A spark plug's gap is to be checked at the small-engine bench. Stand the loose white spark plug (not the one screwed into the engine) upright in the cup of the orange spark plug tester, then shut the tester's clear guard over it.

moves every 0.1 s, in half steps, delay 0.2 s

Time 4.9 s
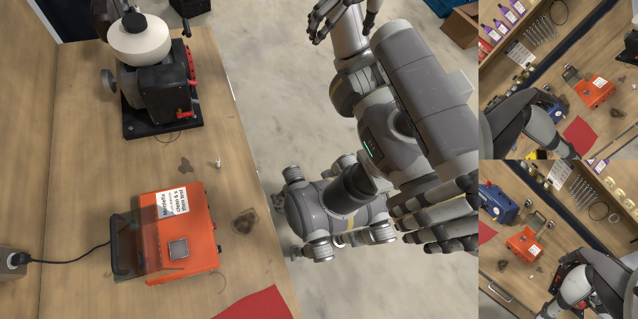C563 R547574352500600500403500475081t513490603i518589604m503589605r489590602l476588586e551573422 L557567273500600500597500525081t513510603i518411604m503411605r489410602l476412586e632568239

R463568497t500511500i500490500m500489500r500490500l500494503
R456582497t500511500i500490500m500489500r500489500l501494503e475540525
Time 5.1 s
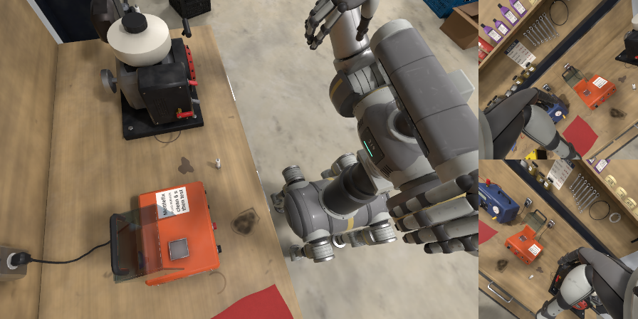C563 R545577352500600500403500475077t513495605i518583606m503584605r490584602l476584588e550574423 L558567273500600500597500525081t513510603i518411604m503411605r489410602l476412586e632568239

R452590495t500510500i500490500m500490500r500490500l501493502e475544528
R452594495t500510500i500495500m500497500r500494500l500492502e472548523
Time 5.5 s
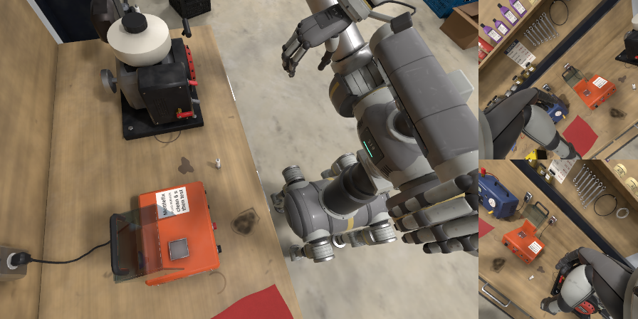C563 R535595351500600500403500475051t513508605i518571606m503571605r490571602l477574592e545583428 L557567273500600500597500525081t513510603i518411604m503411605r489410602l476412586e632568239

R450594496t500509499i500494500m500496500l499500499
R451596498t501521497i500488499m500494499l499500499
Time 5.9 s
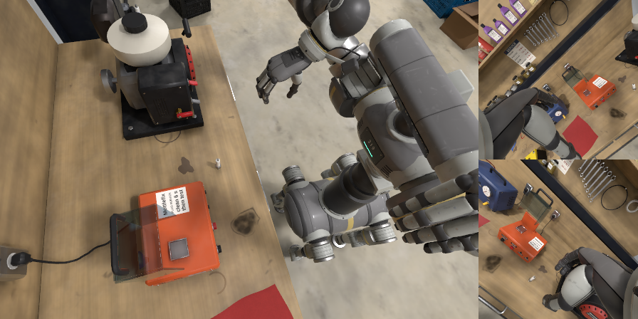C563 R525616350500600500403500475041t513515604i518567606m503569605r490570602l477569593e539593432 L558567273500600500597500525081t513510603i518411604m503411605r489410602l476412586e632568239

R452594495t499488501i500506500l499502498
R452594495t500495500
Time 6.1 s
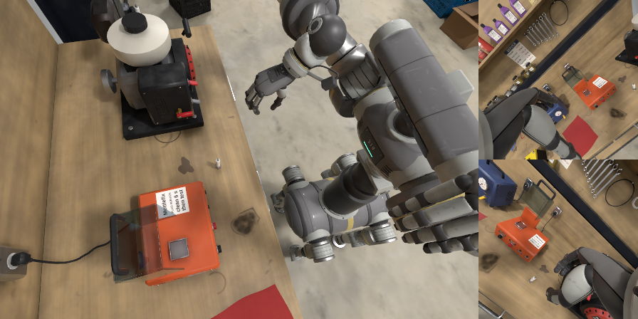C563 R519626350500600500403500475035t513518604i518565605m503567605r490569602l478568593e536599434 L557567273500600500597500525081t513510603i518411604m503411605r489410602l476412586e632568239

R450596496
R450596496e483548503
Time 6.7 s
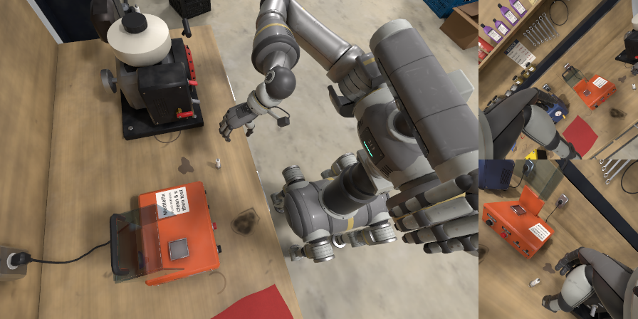C563 R503658348500600500403500475046t513510604i518569605m503568605r490569602l476571592e530614435 L558567273500600500597500525081t513510603i518411604m503411605r489410602l476412586e632568239

R453590496
R462576496
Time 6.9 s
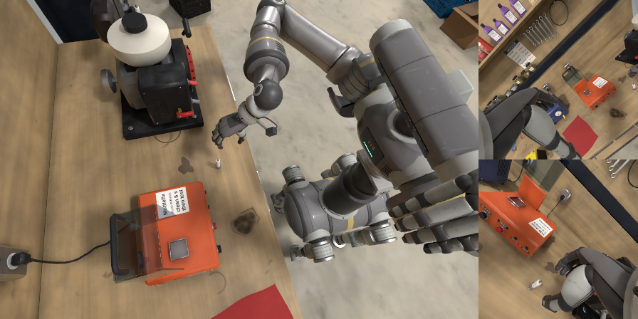C563 R498668348500600500403500475046t513510604i518569605m503568605r490569602l477571592e528619434 L557567273500600500597500525081t513510603i518411604m503411605r489410602l476412586e632568239

R472558496500498500500
R480538498e496510493
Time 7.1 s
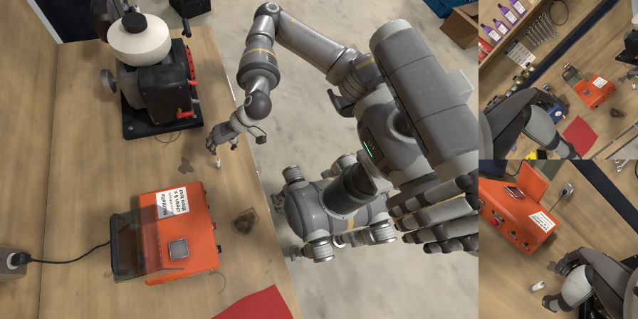C563 R493677348500600500403500475046t513510604i518569605m503568605r490569602l477571592e527624433 L557567273500600500597500525081t513510603i518411604m503411605r489410602l476412586e632569239

R488522500
R494508499
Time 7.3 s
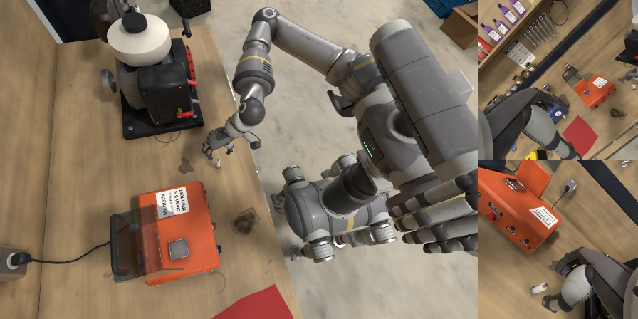C563 R490683347501600500403501474046t513510604i518569605m503568605r490569602l477571592e526627432 L557567273500600500597500525081t513510603i518411604m503411605r489410602l476412586e632568239

hold
R498502501
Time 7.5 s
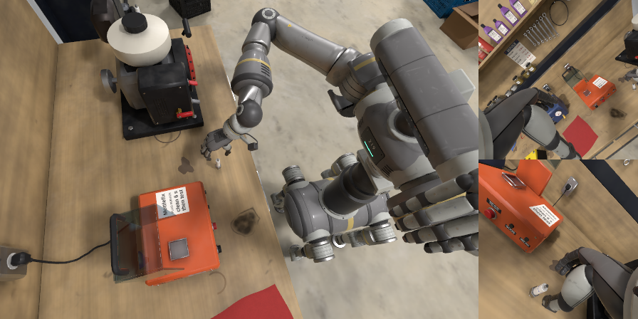C563 R489685347500600500403500474046t513510604i518569605m503568605r490569602l477571592e525628431 L558567273500600500597500525081t513510603i518411604m503411605r489410602l476412586e633568239

hold
Rt500501500l500499500
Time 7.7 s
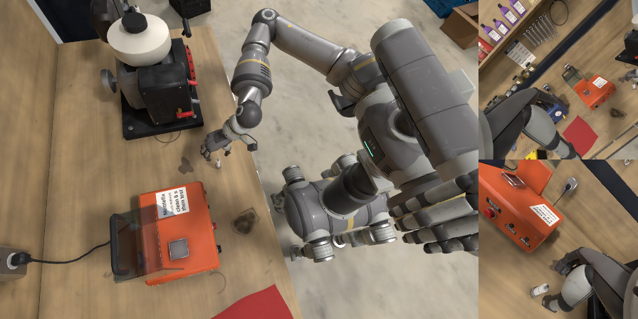C563 R489685347500600500403500474046t513510604i518569605m503568605r490569602l477571592e525628431 L557567273500600500597500525081t513510603i518411604m503411605r489410602l476412586e632568239

R502510499t500504500i500496500m500496500r500496500l500496500
R499530498t500505500i500495500m500495500r500495500l500495500
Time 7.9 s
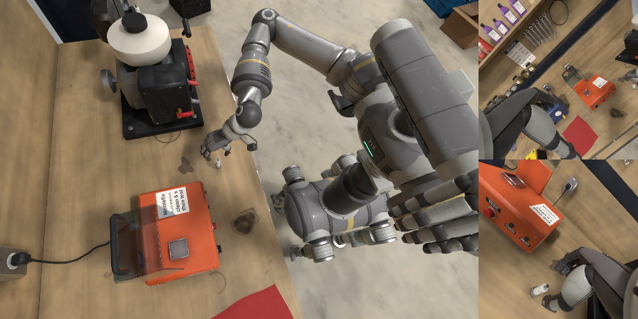C563 R489685347500600500403500474046t513510604i518569605m503568605r490569602l477571592e525628431 L557567273500600500597500525081t513510603i518411604m503411605r489410602l476412586e632568239

R499544498t500505500i500495500m500495500r500495500l500495500
R499548498t500501500i500499500m500499500r500496500
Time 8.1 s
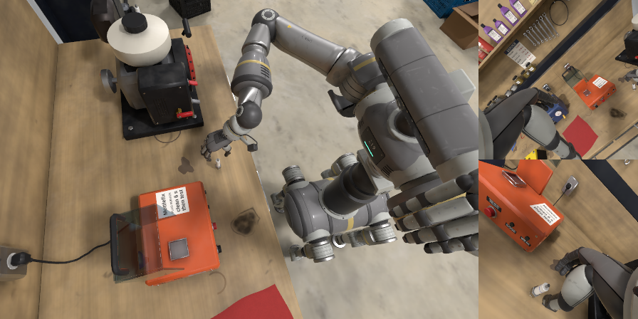C563 R489687347500600500403500474042t513512604i518567605m503566605r490567602l477568592e525628431 L558567273500600500597500525081t513510603i518411604m503411605r489410602l476412586e632568239

R499546498t500510498i500495499m500498499
R500540500t500501500i500498500m500498500
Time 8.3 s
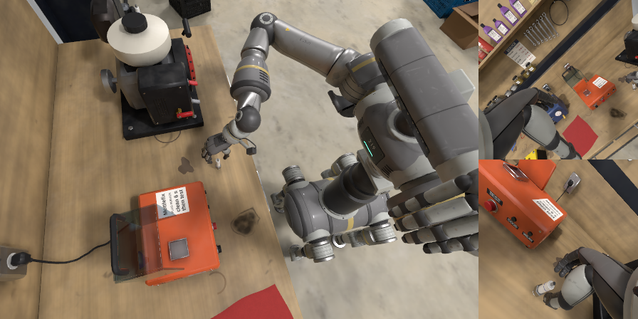C563 R489692347500600500403500474036t513515604i518564605m503563605r490564602l477565592e525631431 L557567273500600500597500525081t513510603i518411604m503411605r489410602l476412586e632568239

R498526501t500503500i500498500
Rt501509498i500495499m500496499
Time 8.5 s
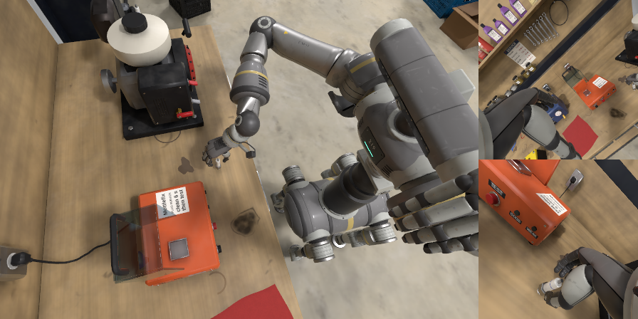C563 R489697347500600500403500474031t513519604i518562605m503563605r490562602l477564592e524633430 L557567273500600500597500525081t513510603i518411604m503411605r489410602l476412586e632568239

Rt500499500i500500501m500500501
Ri500501501m500501501
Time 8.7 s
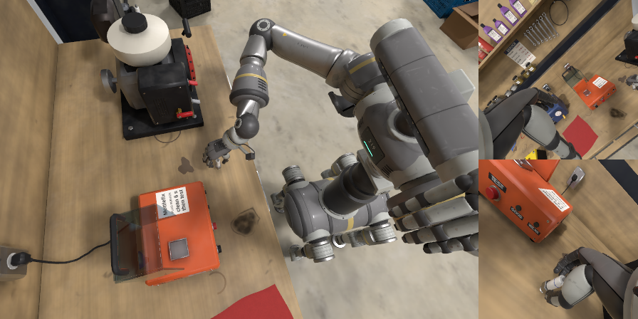C563 R488699347500600500403500474030t513519604i518561605m503561605r490562602l477564592e524635430 L557567273500600500597500525081t513510603i518411604m503411605r489410602l476412586e632568239

Rt499495502i500502501m500501501r500499500
R500500500t500502501i500496500m500496500r500496500l500496500
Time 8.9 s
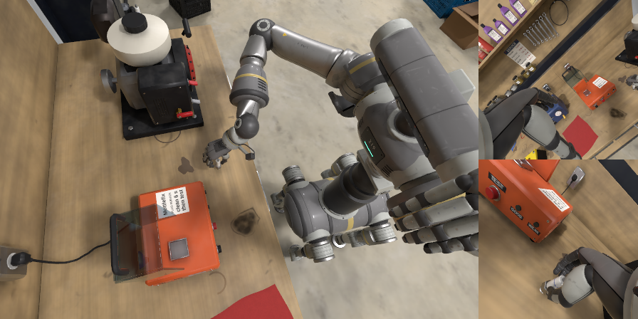C563 R488699347500600500403500474026t513522603i518560605m503561605r490562602l477564592e524635430 L557567273500600500597500525081t513510603i518411604m503411605r489410602l476412586e632568239

Rt500504500i500493499m500494499r500495500l500495500
Rt500506500m500494500r500495500l500495500
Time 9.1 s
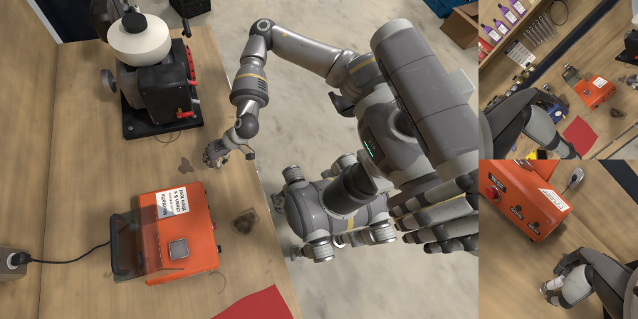C563 R488699347500600500403500474030t513518605i518561606m503561606r490562602l476564592e524635430 L557567273500600500597500525081t513510603i518411604m503411605r489410602l476412586e632568239

Rt500505500i500494500m500494500r500495500l500495500
Rt500504500m500495500r500495500l500495500
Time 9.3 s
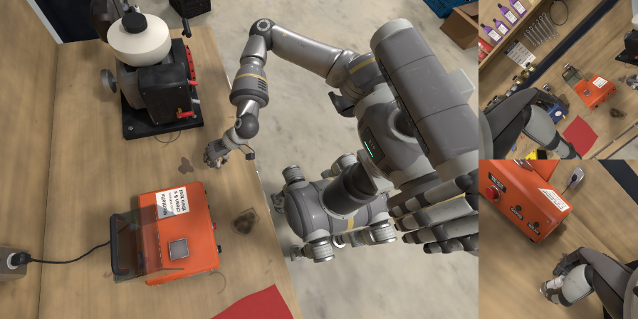C563 R488699347500600500403500474023t513521605i518556605m503557605r490558602l476560592e524635430 L557567273500600500597500525081t513510603i518411604m503411605r489410602l476412586e632568239

Rt500505500i500496501m500494500r500495500l501495500
Rt500505500i500495500m500494500r500495500l501495500
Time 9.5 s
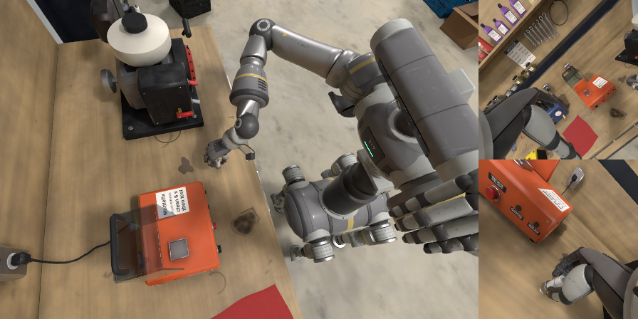C563 R489699347500600500403500474016t513525605i518553605m503553606r490555602l476558592e524635430 L557567273500600500597500525081t513510603i518411604m503411605r489410602l476412586e632568239

Rt500505500i500494500m500494500r500495500l500495500
Rt500500499i500493499m500499499r500494500l500495500
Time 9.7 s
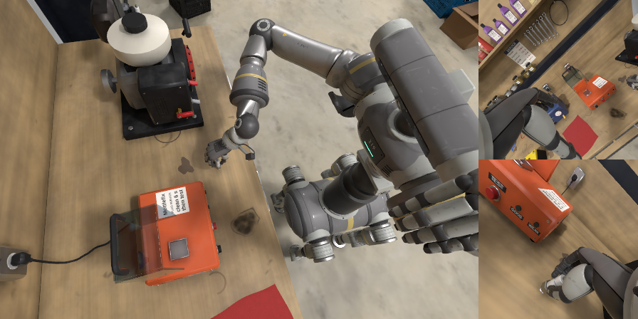C563 R489699347500600500403500474012t513527605i518551606m503550606r490552602l477554592e524635430 L557567273500600500597500525081t513510603i518411604m503411605r489410602l476412586e632568239

Rt500504499i500497499m500498499r500494500l500494500
Rt500510497i500497498m500497498r500494500l500493500
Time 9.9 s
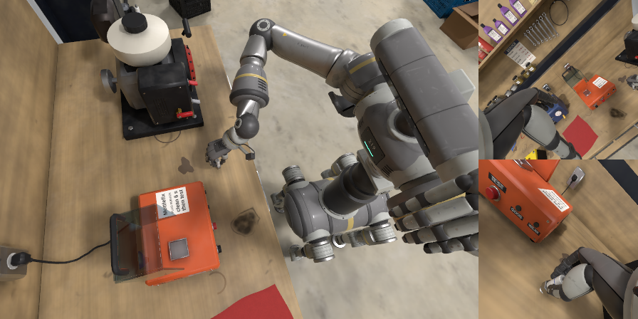C563 R489699347500600500403500474009t513527605i518548606m503548606r490549602l477551592e524635430 L557567273500600500597500525081t513510603i518411604m503411605r489410602l476412586e632568239

Rt501515496i499496498m500496499
R501486497t501512497
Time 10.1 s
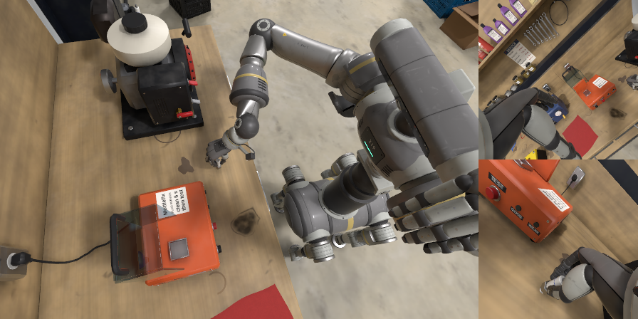C563 R488699347500600500403500474009t513526605i518547606m503548606r490545603l477548592e524635430 L557567273500600500597500525081t513510603i518411604m503411605r489410602l476412586e632568239

R500464493t501510497
R499438487i500494498m501495498
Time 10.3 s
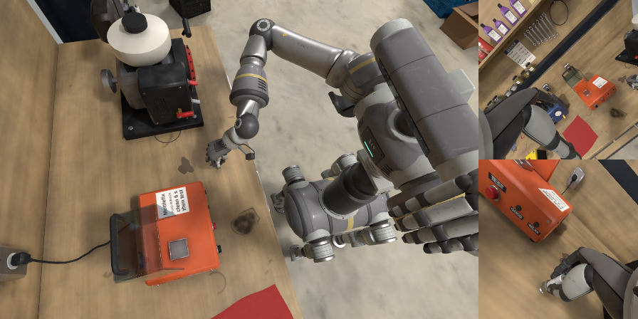C563 R489699347501600500403500474007t513529605i518548606m503549606r490542603l476544592e524635430 L557567273500600500597500525081t513510603i518411604m503411605r489410602l476412586e632568239

R498420482t500509497e494456490
R498410471e489450479
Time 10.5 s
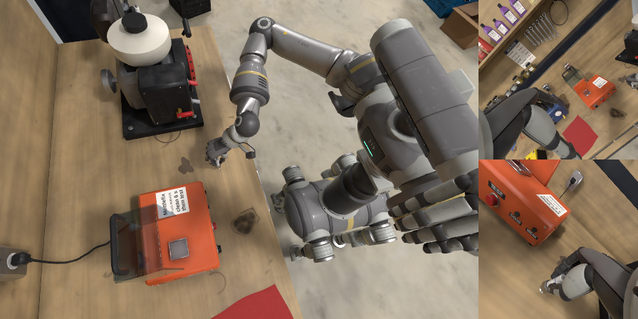C563 R488694346500600500403500474007t513529605i517548606m503549606r490542602l477543592e524633430 L557567273500600500597500525081t513510603i518411604m503411605r489410602l476412586e632568239

R498410459e486452466
R495418444
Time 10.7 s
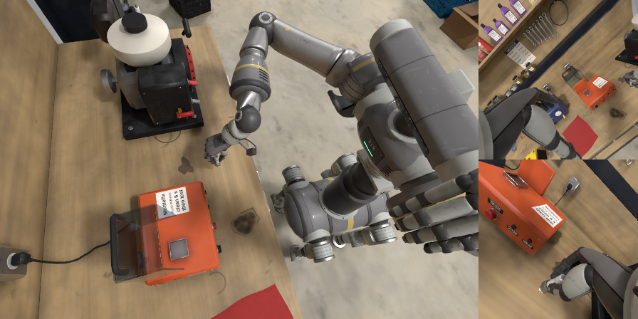C563 R488685344500600500403500474007t513529605i518548606m504549606r490542602l477543592e523629429 L557567273500600500597500525081t513510603i518411604m503411605r489410602l476412586e632568239

R495430428
R494448414
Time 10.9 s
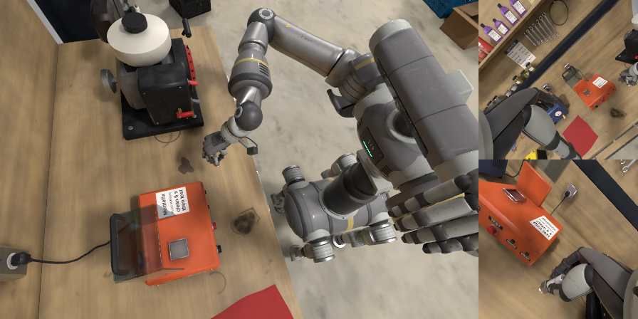C563 R488675339500600500403500474007t513529605i518548606m504549606r490542602l477543592e522624425 L557567273500600500597500525081t513510603i518411604m503411605r489410602l476412586e632568239

R493466405
R492482401
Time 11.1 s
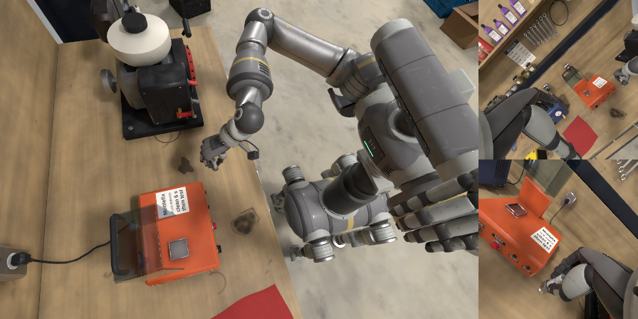C563 R487668330500600500403500474007t513529605i518548606m504549606r490542602l477543592e519620418 L558567273500600500597500525081t513510603i518411604m503411605r489410602l476412586e632568239

R493492398
R493500398
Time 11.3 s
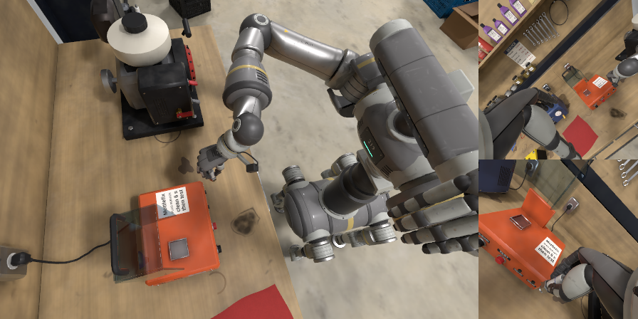C563 R486665320501600500403501474007t513529605i518548606m504549606r490542602l477543592e516617409 L557567273500600500597500525081t513510603i518411604m503411605r489410602l476412586e632568239

R493502398
R494502404
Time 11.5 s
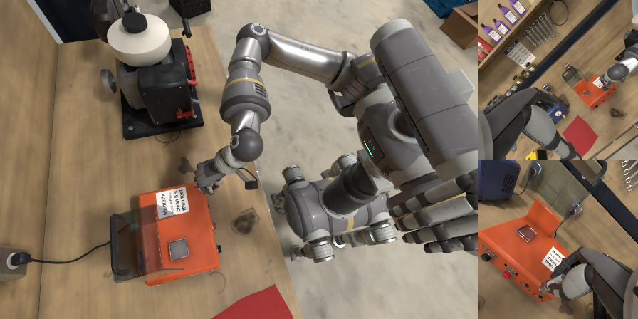C563 R485664309501600500403501474007t513529605i518548606m504549606r490542602l477543592e513617398 L558567273500600500597500525081t513510603i518411604m503411605r489410602l476412586e632568239

R495502413t501511497i499493498
R495502432t500509497i499494498
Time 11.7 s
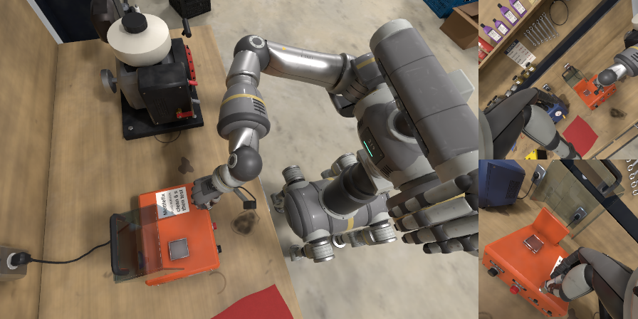C563 R484665298501600500403501474007t513529605i518548606m504549606r490542602l477543592e512617387 L557567273500600500597500525081t513510603i518411604m503411605r489410602l476412586e632568239

R496500453
R498500475
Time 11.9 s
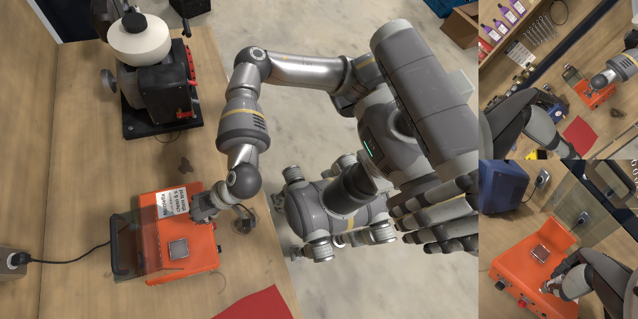C563 R484665289501600500403501474007t513529605i518548606m504549606r490542602l477543592e512617377 L557567273500600500597500525081t513510603i518411604m503411605r489410602l476412586e632568239

R499500491i500495498
hold
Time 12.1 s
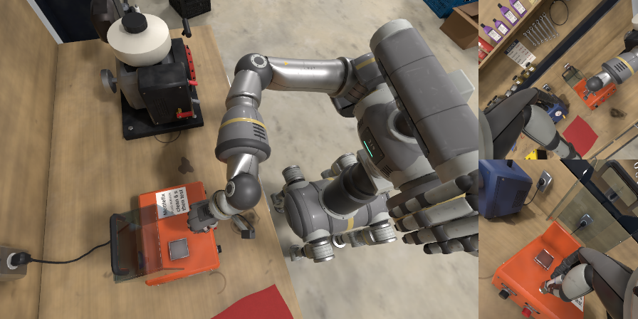C563 R484665285501600500403501474007t513528605i518548606m504549606r490542602l477543592e513618372 L557567273500600500597500525081t513510603i518411604m503411605r489410602l476412586e632568239

hold
R497500499
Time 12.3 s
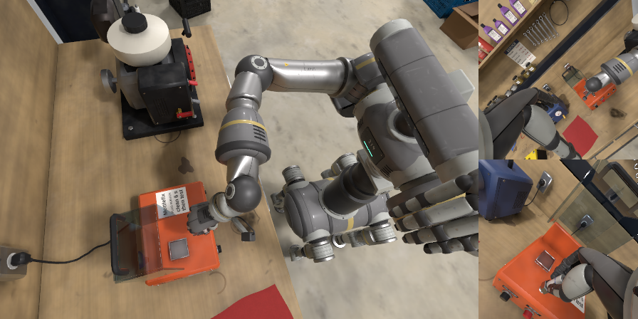C563 R483665284500600500403500474007t513529605i518548606m504549606r490542602l477543592e513618370 L557567273500600500597500525081t513510603i518411604m503411605r489410602l476412586e632568239

R482502490499500503500
R466504479500500504500
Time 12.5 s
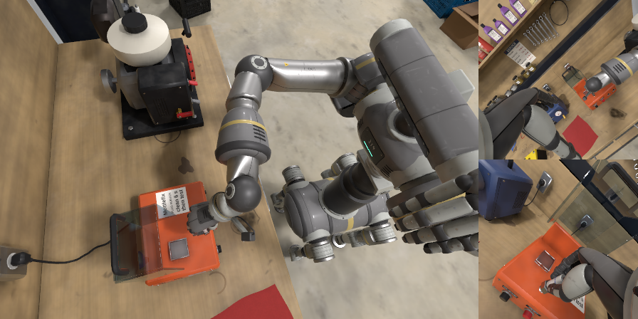C563 R483665284500600500403500474007t513529605i518548605m504549606r490542602l477543592e513618370 L557567273500600500597500525081t513510603i518411604m503411605r489410602l476412586e632568239

R452506469502500503500
R447506465502500503500
